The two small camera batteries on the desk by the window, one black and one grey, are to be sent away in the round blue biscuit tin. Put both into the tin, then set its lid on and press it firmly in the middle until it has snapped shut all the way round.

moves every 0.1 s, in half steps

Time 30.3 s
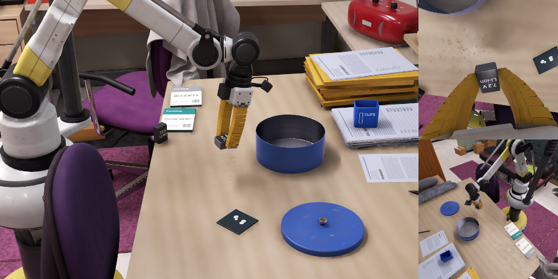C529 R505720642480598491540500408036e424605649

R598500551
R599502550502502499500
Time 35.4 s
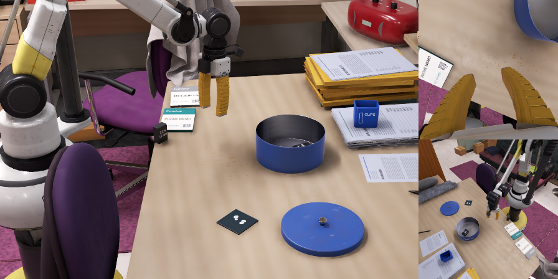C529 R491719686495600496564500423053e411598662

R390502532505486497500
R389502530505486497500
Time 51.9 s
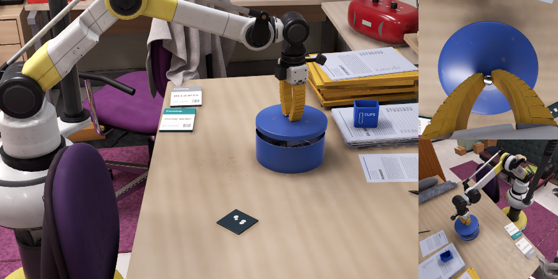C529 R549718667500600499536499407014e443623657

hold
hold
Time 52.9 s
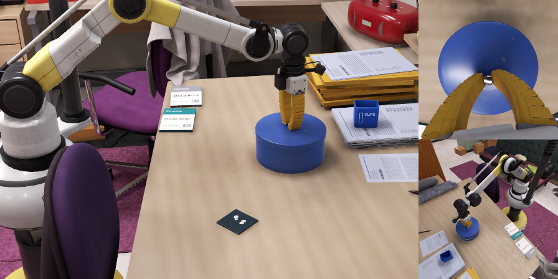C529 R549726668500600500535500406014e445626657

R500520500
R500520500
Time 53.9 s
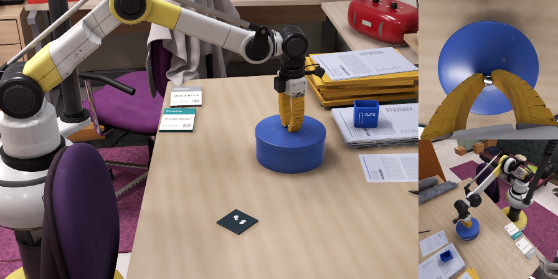C529 R549727668500600500536500407014e446627658

hold
hold
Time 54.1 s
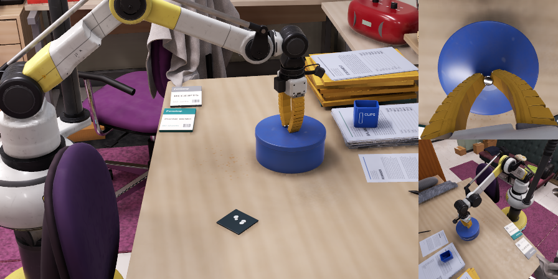C529 R549727668500600500536500407014e446627658

R503506500500500500529
hold
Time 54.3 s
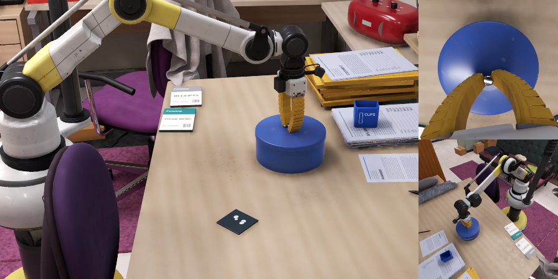C529 R549727668500600500536500407014e446627658

hold
hold
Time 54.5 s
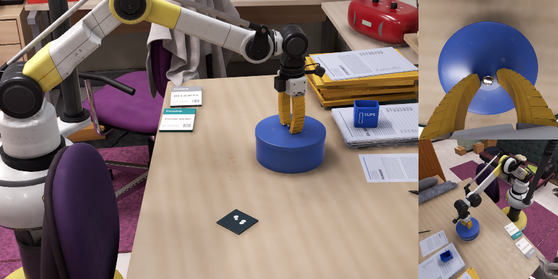C529 R549727668500600500536500407035e446626658

hold
hold
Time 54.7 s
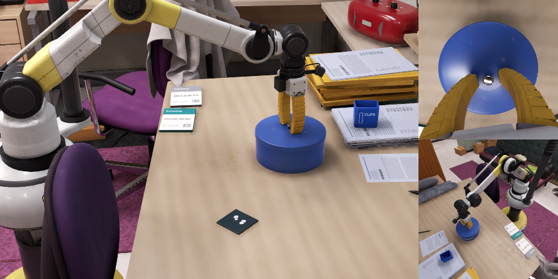C529 R549727668500600500536500407042e446626658

hold
hold
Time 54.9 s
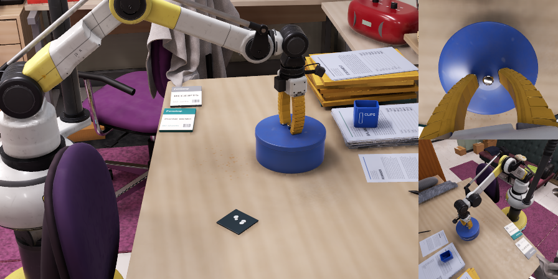C529 R549727668500600500536500407043e446626658

R502482499
R500452500
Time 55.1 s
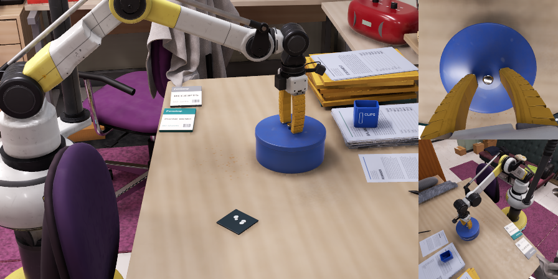C529 R549724668500600500536500407046e445626658

R493422500
R486406500
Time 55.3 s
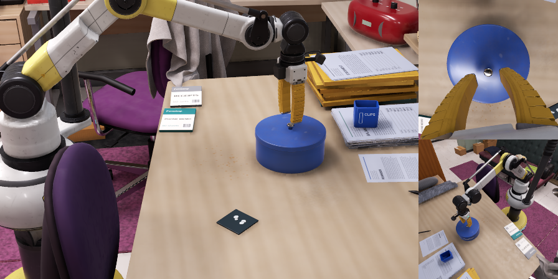C529 R548715668500600500536500407046e443623657

R476404497
R463410497
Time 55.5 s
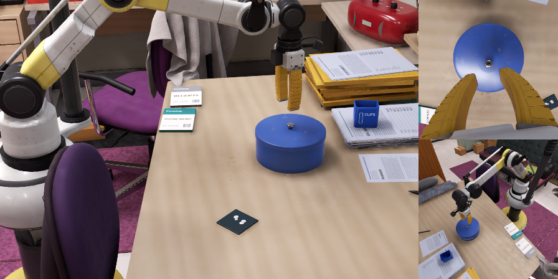C529 R545705668500600500536500407046e439618657

R458426496
R463448497
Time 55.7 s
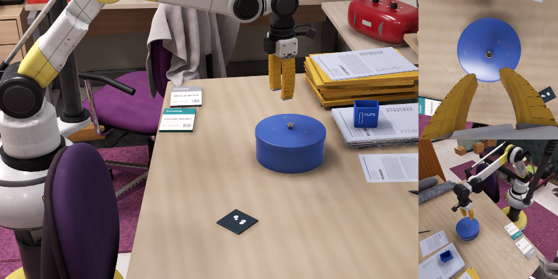C529 R541697667501600500536500407046e433613656

R480474497
R492490499
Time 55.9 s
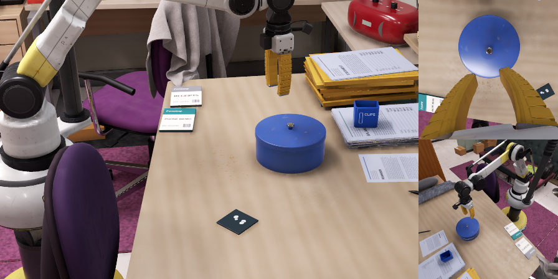C529 R539695667501600500536500407046e430610656

hold
hold
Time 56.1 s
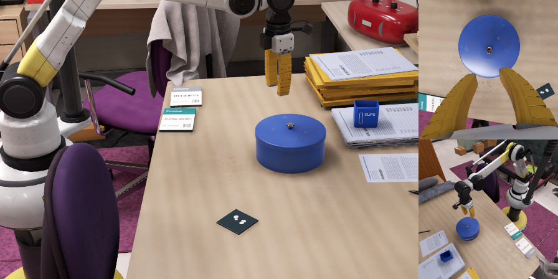C529 R539695667500600500536500407046e430610656

hold
hold
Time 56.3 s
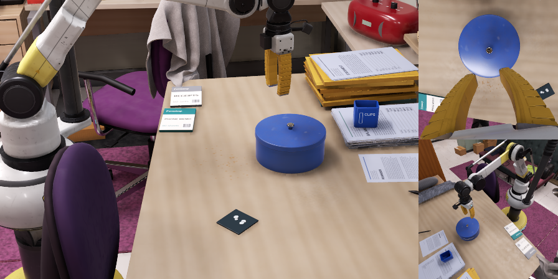C529 R539695667500600500536500407046e430610656

hold
hold
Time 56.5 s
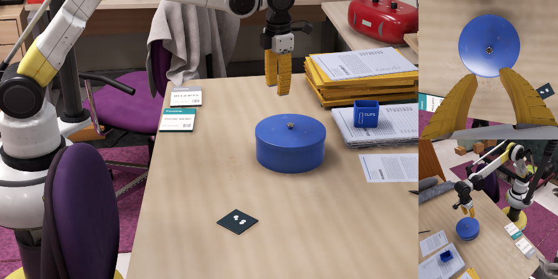C529 R539695667500600500536500407046e430610656

hold
hold
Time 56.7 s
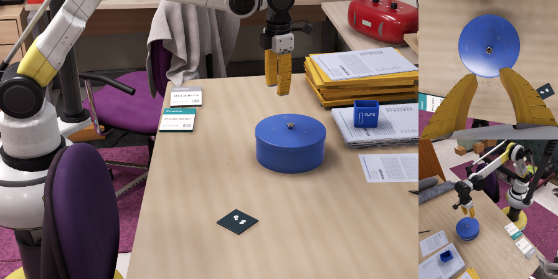C529 R539695667500600500536500407046e430610656

done
